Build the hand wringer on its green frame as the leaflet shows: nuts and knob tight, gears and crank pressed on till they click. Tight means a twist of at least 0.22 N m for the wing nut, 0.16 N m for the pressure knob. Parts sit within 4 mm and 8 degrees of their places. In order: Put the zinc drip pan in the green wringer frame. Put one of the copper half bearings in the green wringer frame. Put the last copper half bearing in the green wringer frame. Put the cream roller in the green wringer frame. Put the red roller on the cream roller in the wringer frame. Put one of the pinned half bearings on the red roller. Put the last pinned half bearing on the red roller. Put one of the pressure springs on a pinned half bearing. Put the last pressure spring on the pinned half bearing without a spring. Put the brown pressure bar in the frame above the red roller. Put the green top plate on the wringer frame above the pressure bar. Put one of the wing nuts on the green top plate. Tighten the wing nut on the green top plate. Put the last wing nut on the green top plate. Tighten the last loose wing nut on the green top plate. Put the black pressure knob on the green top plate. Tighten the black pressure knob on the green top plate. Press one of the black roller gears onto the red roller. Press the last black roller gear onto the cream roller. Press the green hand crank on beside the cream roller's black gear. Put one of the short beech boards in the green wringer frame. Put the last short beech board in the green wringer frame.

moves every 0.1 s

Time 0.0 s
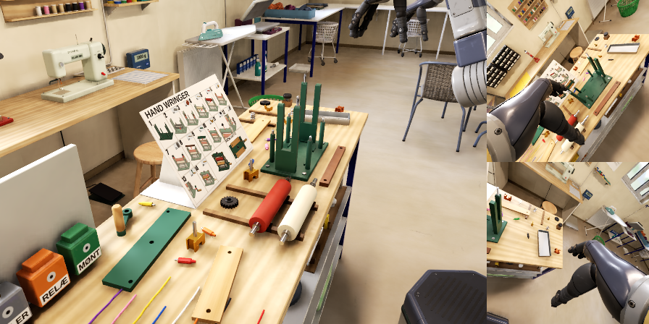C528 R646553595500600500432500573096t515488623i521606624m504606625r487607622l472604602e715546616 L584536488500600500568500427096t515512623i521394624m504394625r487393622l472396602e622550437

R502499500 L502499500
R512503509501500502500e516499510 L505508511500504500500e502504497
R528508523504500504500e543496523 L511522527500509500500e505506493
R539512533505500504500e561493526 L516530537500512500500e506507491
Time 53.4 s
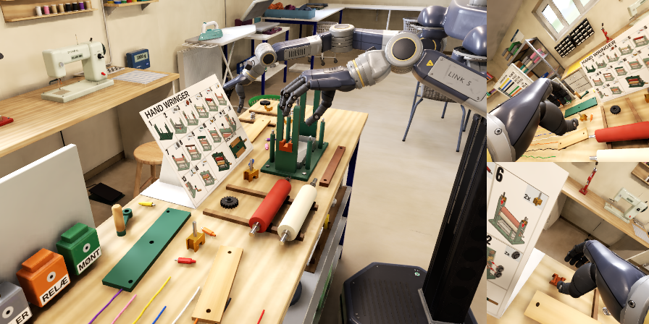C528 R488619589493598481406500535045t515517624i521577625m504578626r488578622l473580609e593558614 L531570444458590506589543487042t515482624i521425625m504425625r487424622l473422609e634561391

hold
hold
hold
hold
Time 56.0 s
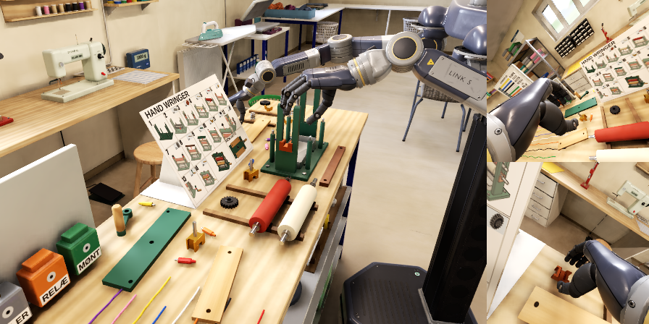C528 R488636591493598480407500536046t515517624i521577625m504578626r488578622l473580609e592567611 L531570445458590506589543486042t515482624i521425625m504425625r487424622l473422609e635561391

R501523500
R502517500
R502511500
R502505500
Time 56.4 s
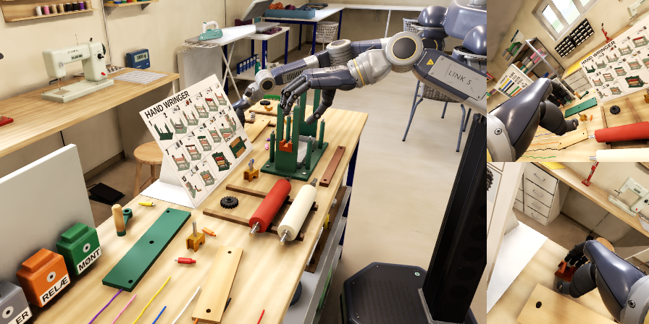C528 R489644591493598481407500536046t515517624i521577625m504578626r488578622l473580609e591572609 L531570445458590506589543486042t515482624i521425625m504425625r487424622l473422609e635561391

hold
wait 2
Rt500504500i500496500m500495500r500496500l500497500
Rt500512500i500488500m500488500r500488500l500489500
Rt500512500i500488500m500488500r500488500l500489500
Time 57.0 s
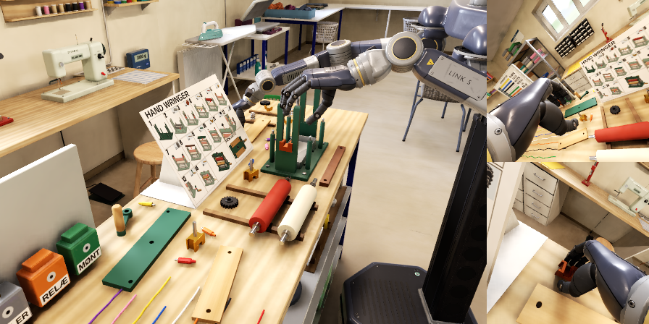C528 R489644591493598481407500536037t515521624i521572625m504573626r488573622l472576609e591572609 L531570445458590506589543486042t515482624i521425625m504425625r487424622l473422609e634561391

Rt500502500i500499500m500499500r500494500l500493500
Rt500506498i500497499m500498499r500496500l500496500
Rt501510498i500495499m500497499l500497500
Rt501512498i500493499m500495499r500498500
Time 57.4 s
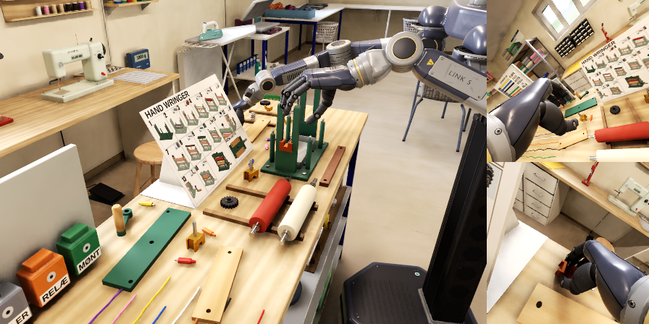C528 R489644591493598481407500536023t515528624i521566625m504567625r488565622l472567609e591572609 L531570445458590506589543486042t515482624i521425625m504425625r487424622l473422609e635561391

Rt501510498i500494499r500496500l500496500
Rt501511497i500493498m500496499r500495499l500496500
Rt501512497r500497499
Rr500497499
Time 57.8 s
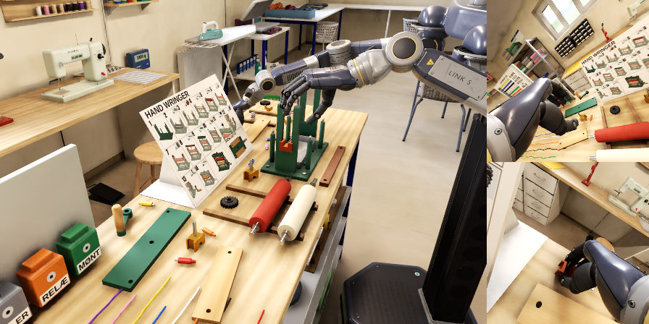C528 R489644591493598481407500536021t516529624i521566625m504566625r487562622l472563609e591572609 L531570445458590506589543486042t515482624i521425625m504425625r487424622l473422609e634561391

Rm500496499r500498500
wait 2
R501499500
R501494500
R501488500
R501480501t500513496i499493498r501497499
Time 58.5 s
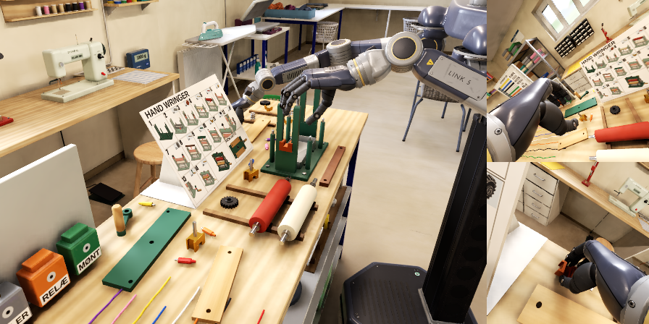C528 R488642591493598480407500536021t516529624i521566625m504566625r487562622l472563609e592571610 L531570445458590506589543486042t515482624i521425625m504425625r487424622l473422609e635561391

R502473501
R502469501e499483505
R502472500t500513496i500492498r500498499e501483504
R502483500
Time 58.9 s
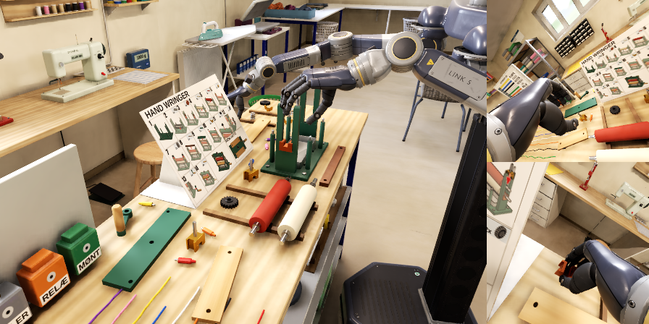C528 R489630591492598481407500536021t516529624i521566625m504566625r487562622l472563609e592564613 L531570445458590506589543486042t515482624i521425625m504425625r487424622l473422609e635561391

hold
hold
R501499500
hold
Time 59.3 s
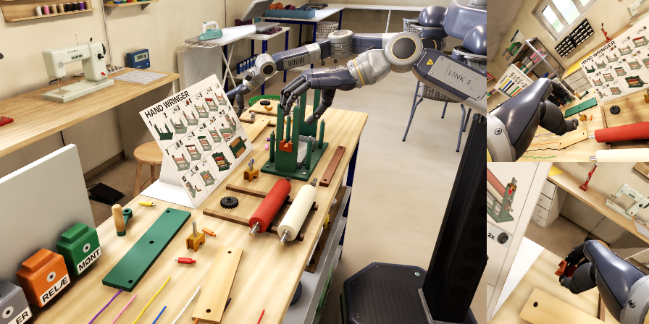C528 R488629591493598480407500536021t515529624i521566625m504566625r487561622l472563609e592564613 L531570445458590506589543486042t515482624i521425625m504425625r487424622l473422609e635561391

hold
R506482507500507500500
R511466513500515500500
R512460515501517500500
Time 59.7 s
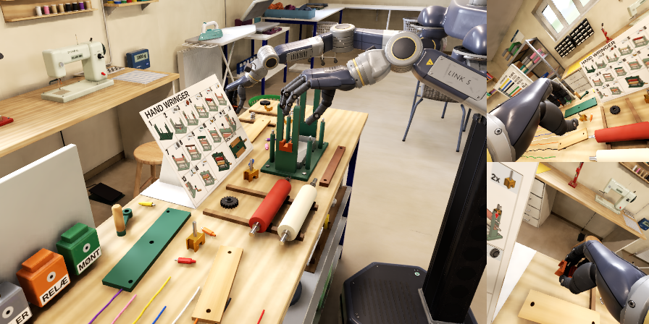C528 R491619595490598482413500549021t515529624i521566625m504566625r487561622l472563609e594558616 L531570445458590506589543486042t515482624i521425625m504425625r487424622l473422609e635561391

R512461514501517500500e504472504
R512461514500518500500e504471502
R512462514500518500500e503474500
R512462514500517499500e503477498
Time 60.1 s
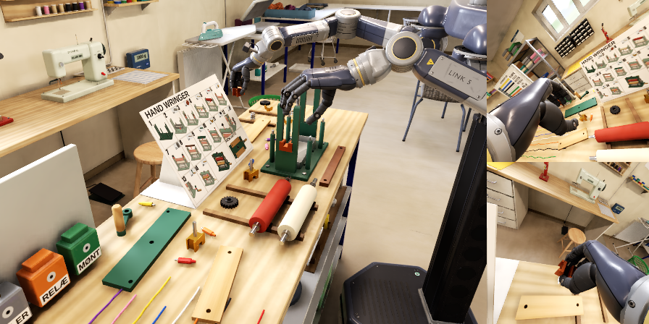C528 R495603601485598486429499570021t515529624i521566625m504566625r487561622l472563609e596546617 L531570445458590506589543486042t515482624i521425625m504425625r487424622l473422609e635561391

R512461514500517499500e502478496
R512461513500517500500e501480495
R511461513500517500500e501480493
R511462514500517500500t499513496i499492498m500495498r501499500e499481491
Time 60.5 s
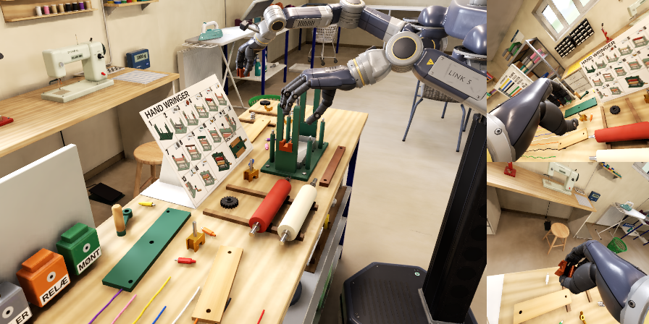C528 R500586607482598490450499587021t515529624i521566625m504566625r487561622l472563609e598536616 L531570445458590506589543486042t515482624i521425625m504425625r487424622l473422609e635561391

R511462514500517500500e498482489
R512462514500517499500e498486489
R512461514500517499500e495493489
R511461513500517500500e492498488
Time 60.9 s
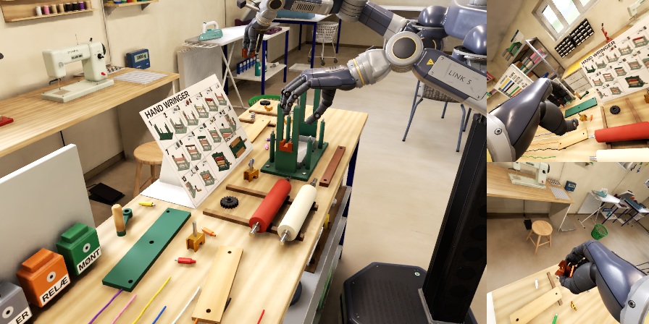C528 R504569613481598495475500597021t515529624i521565625m504566625r487562622l472563609e597530612 L531570445458590506589543486042t515482624i521425625m504425625r487424622l473422609e635561391

R511465513501516500500e491499487
R508479508501510500500e493501491
R503493502500503500500e497501495
hold
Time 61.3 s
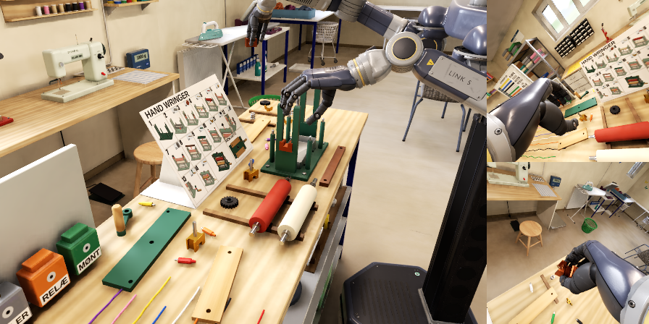C528 R506562616480598498487500599021t515529624i521565625m504566625r487562622l472563609e595530609 L531570445458590506589543486042t515482624i521425625m504425625r487424622l473422609e635561391

R502499501
hold
hold
R501499500e496507499
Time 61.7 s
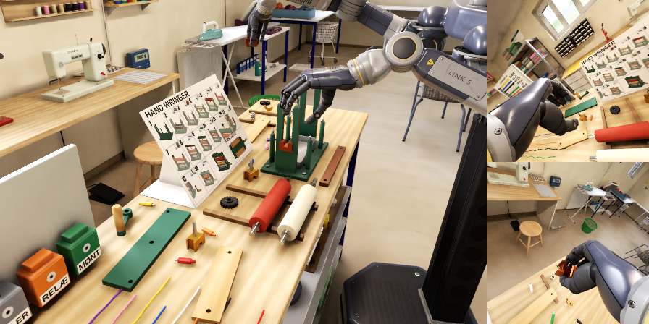C528 R506562616480598498487499599021t515529624i521565625m504566625r487562622l472563609e596529609 L531570445458590506589543486042t515482624i521425625m504425625r487424622l473422609e635561391

Re494514500
Re492516499
Re493516499
R502499501e493514498
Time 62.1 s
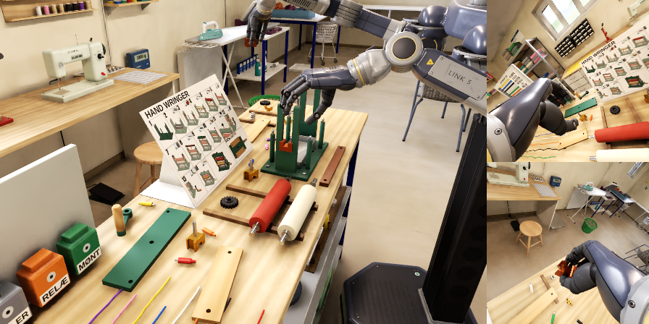C528 R506562616480598498487500599021t515529624i521565625m504566625r488562622l472563609e593536610 L531570445458590506589543486042t515482624i521425625m504425625r487424622l473422609e635561391

Re495510498
hold
hold
hold
B500501499
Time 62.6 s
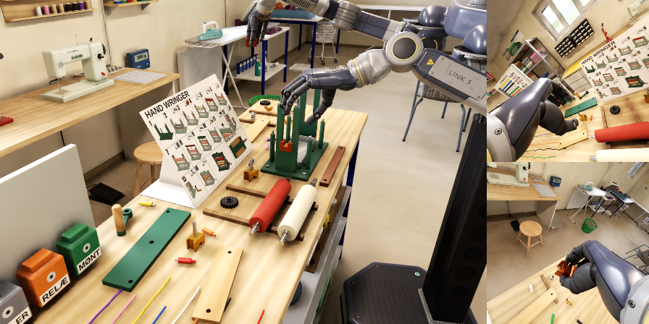C528 R506562616480598498487500599021t514529624i521565625m504566625r488562622l472563609e592538610 L531570445458590506589543486042t515482624i521425625m504425625r487424622l473422609e635561391

B499505496
B497513492
B495521486
B493529480
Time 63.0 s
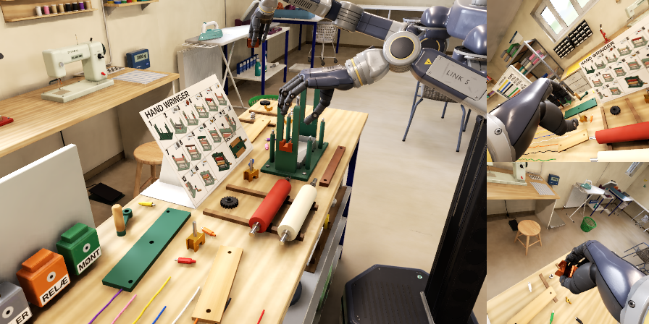C528 R509562616480598498489500599021t514529624i521565625m504566625r488562622l472563609e595538606 L530570444458590507589543484042t515482624i521425625m504425625r487424622l473422609e632561387

B492537475
B491543471
B490548467
B489553464
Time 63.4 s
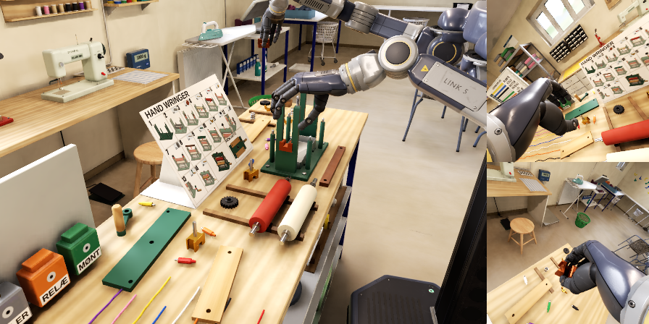C528 R520562610480598500498500600021t514529624i521565625m504566625r488562622l472563609e604538593 L525570437459590511587543476042t515482624i521425625m504425625r487424622l473422609e621561371

B488558461
B487561459
B487563457
B487564456
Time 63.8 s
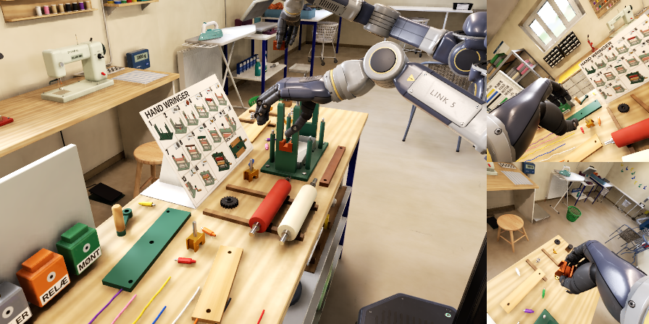C528 R534562600480598502511500599021t514529624i521565625m504566625r488562622l472563609e615538573 L517570427460590516584543465042t515482624i521425625m504425625r487424622l473422609e604561351

B487564456
B488563457
B488561459
Rt501513496 B488558461
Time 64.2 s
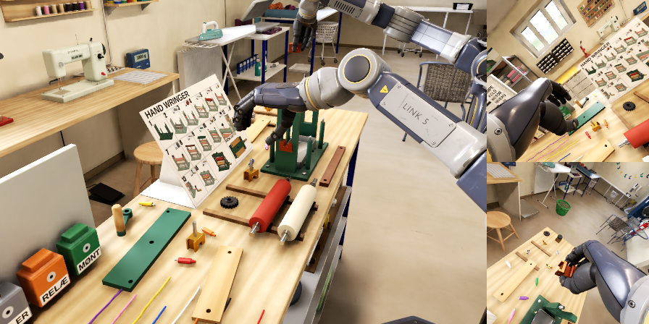C528 R546562588481598505524499597021t514529624i521565625m504566625r488562622l472563609e624538550 L507570419463590521578543455042t515482624i521425625m504425625r487424622l473422609e583561332

B489553464
B490548467
B491543471
B492537475
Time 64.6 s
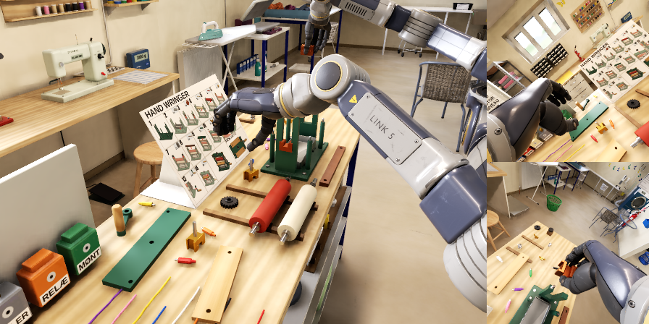C528 R555562577482598507534499594021t515529624i521565625m504566625r488562622l472563609e629538532 L498570414465590525573543447042t515482624i521425625m504425625r487424622l473422609e565561319

B493529480
B495521485
B497513491
B499506496
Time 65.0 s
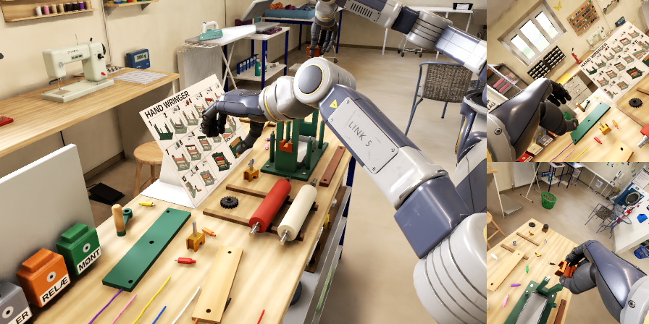C528 R559561572482598508538499592021t515529624i521565625m504566625r488562622l472563609e630538523 L494570411467590527570543443042t515482624i521425625m504425625r487424622l473422609e557561314

hold
hold
hold
hold
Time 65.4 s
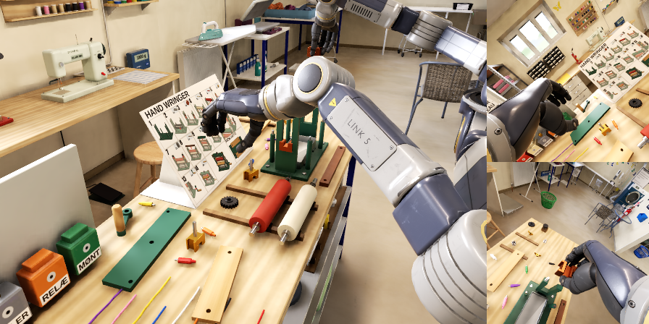C528 R559562573482598508538500592021t515529624i521565625m504566625r488562622l472563609e630538523 L494570412466590527570543443042t515482624i521425625m504425625r487424622l473422609e556561313

R501514495
R500529494
R501531496
R501523498
